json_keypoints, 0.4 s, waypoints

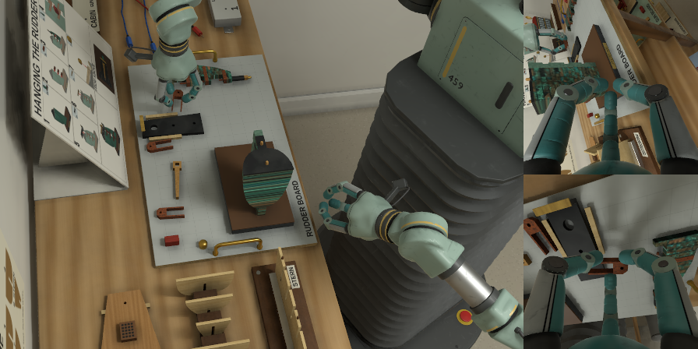R 436 -487 63, 0 0 -100, -93 -36 0, 27, tips 0 -20 145, 18 10 145, -21 12 146. L 345 -62 100, 6 -83 -55, -73 34 -60, 9, tips 0 12 146, 11 -6 147, -11 -6 147. Base. Camera 975 382 1215, -41 -42 -81, -80 60 9
{"right": {"points": [435.3, -487.0, 183.0, 457.7, -478.2, 63.1, 413.9, -495.3, 62.9], "thumb": [0.0, -19.9, 145.3], "index": [18.0, 10.4, 145.4], "middle": [-20.7, 11.6, 146.5]}, "left": {"points": [338.0, 38.3, 166.3, 335.1, -56.9, 91.9, 355.9, -66.6, 109.0], "thumb": [0.0, 12.3, 146.3], "index": [10.6, -6.2, 146.5], "middle": [-10.7, -6.2, 146.5]}, "base": [0.0, 0.0, 0.000]}

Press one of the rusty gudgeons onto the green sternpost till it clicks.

{"right": {"points": [427.4, -380.9, 203.0, 441.6, -373.0, 83.0, 413.8, -388.5, 82.9], "thumb": [0.0, -18.8, 145.0], "index": [11.2, 10.6, 143.4], "middle": [-10.7, 8.0, 142.3]}, "left": {"points": [337.4, 38.1, 166.8, 334.4, -57.2, 92.6, 355.1, -66.8, 109.5], "thumb": [0.0, 13.0, 146.3], "index": [10.4, -6.5, 146.5], "middle": [-10.4, -6.5, 146.5]}}
